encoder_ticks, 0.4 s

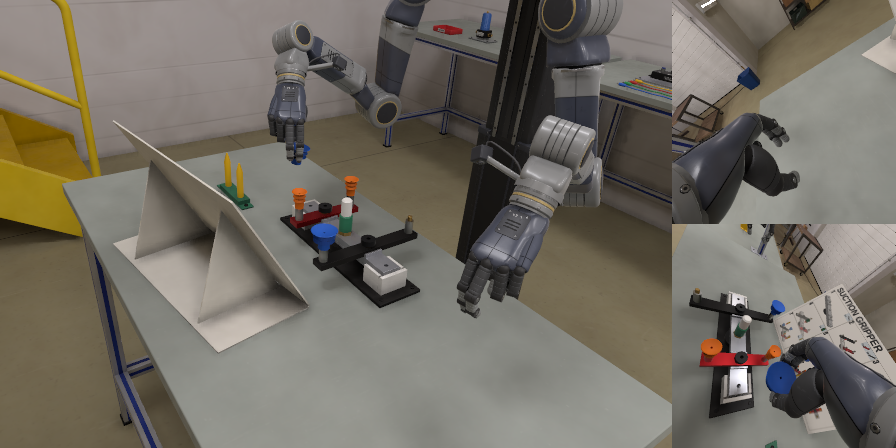R joints 37 14 -32 110 40 -99 -47, 413 -155 183, -1 -1 -100, 55 83 -1, 33, tips 16 22 124, 24 71 125, 6 67 125, -10 43 56, -22 42 50. L joints 87 16 -57 109 21 -80 -10, 421 396 164, 0 0 -100, -97 -24 0, 47, tips 15 -16 124, 23 -78 125, 7 -78 125, -10 -40 66, -22 -39 60. Torso joints 740. Base. Camera 962 792 635, -50 -71 -50, -83 55 5
2475,2208,1685,3304,2498,919,1515,33,16,22,124,24,71,125,6,67,125,-10,43,56,-22,42,50,3034,2227,1404,3287,2290,1133,1938,47,15,-16,124,23,-78,125,7,-78,125,-10,-40,66,-22,-39,60,740,0,0,2048

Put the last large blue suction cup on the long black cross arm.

2378,2153,1609,3361,2479,918,1525,17,18,42,119,22,58,122,6,59,122,-10,43,55,-22,42,51,3034,2227,1404,3287,2290,1133,1939,47,15,-16,124,23,-78,125,7,-78,125,-10,-40,66,-21,-39,59,740,0,0,2048
